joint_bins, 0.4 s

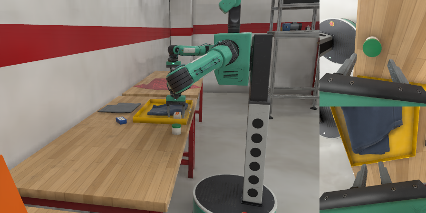R joints 76 57 -76 116 -96 95 -40, 516 -275 251, 0 0 -100, 99 14 0, 28. L joints 61 67 -91 138 61 -80 -9, 345 265 110, 0 0 -100, 99 12 0, 76. Torso joints 718. Base. Camera -88 1759 604, 32 -91 -27, -94 -33 -2

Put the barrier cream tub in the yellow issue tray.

128 128 128 128 128 128 128 65 124 137 126 126 125 135 120 177 128 128 128 128
